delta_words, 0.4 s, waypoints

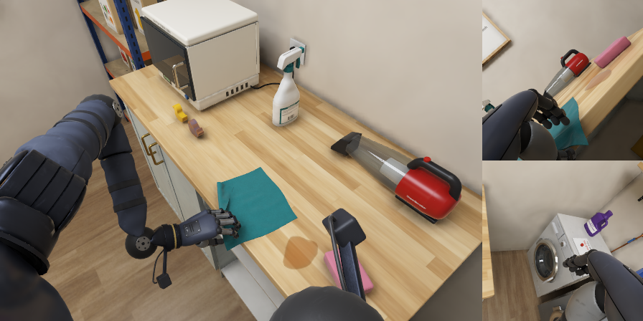R 144 399 39, 0 100 0, 99 0 -15, 96, tips 15 -12 123, 21 106 124, 4 106 125, -13 107 122, -28 104 102. L -72 738 421, 55 79 28, -77 60 -20, 37, tips 11 -19 124, 21 -66 126, 4 -76 125, -12 -77 122, -28 -79 109. Camera 1651, -4 73 69, 100 5 0

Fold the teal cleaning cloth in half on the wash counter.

R right 0 L left 88 down 16 away 115 tipaway 4 ccw 9 tipright 7 open 3t504500501i500492500m500502501r500502500l500502500
